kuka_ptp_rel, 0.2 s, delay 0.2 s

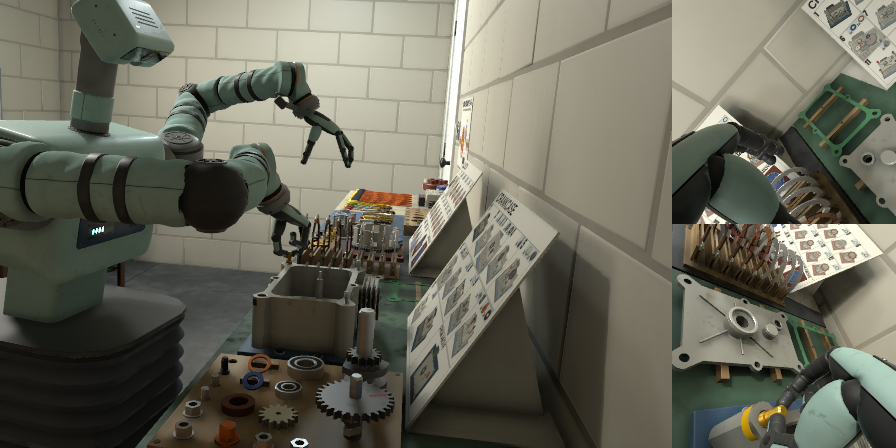R joints 100 18 -70 107 84 -87 87, 370 173 966, 0 0 -100, 62 79 0, 1, tips 14 28 91, 16 45 92, 5 37 53. L joints 88 136 -57 128 130 -79 53, 353 423 1132, 0 0 -100, -99 -16 0, 81, tips 13 10 103, 18 -89 104, 3 -90 105. Torso joints 201. Camera 741 -872 1241, -26 95 -18, 96 28 6

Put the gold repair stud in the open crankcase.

R: PTP_REL {A1 10.09, A2 -5.68, A3 -5.80, A4 -7.35, A5 15.13, A6 -8.06, A7 26.58}
R: GRIP(0.0)
L: PTP_REL {A1 -0.03, A2 -0.06, A3 -0.03, A4 -0.05, A5 -0.04, A6 0.01, A7 -0.01}
